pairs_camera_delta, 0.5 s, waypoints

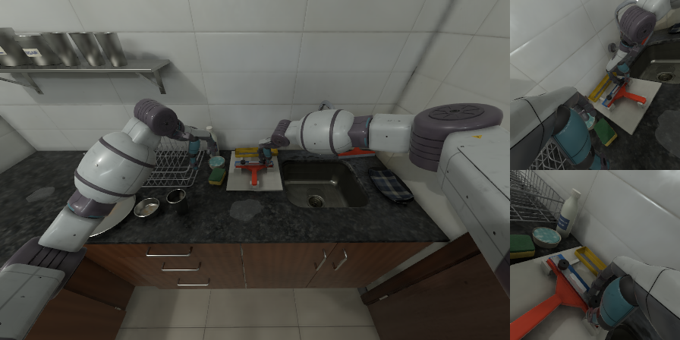R 55 -49 906, 1 74 67, -37 -62 69, 25, tips 21 35 153, 34 80 155, 9 81 155. L -208 -47 693, 0 74 67, -41 61 -68, 86, tips 21 -5 153, 30 -111 155, 6 -112 154. Base. Head 0 42. Camera 644, 0 -74 -67

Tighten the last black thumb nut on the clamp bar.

R: position x=+0 y=+0 z=+0 rotation rx=+0.0 ry=-0.4 rz=+0.4 grip=-20 thumb thumb_x=+1 thumb_y=+7 thumb_z=-2 index index_x=+0 index_y=-4 index_z=-1 middle middle_x=+0 middle_y=-4 middle_z=-1 | L: position x=+0 y=+0 z=+0 grip=+1 thumb thumb_x=+0 thumb_y=+0 thumb_z=+0 index index_x=+0 index_y=+0 index_z=+0 middle middle_x=+0 middle_y=+0 middle_z=+0 | base forward=+0 left=+0 turn_left=+0.0
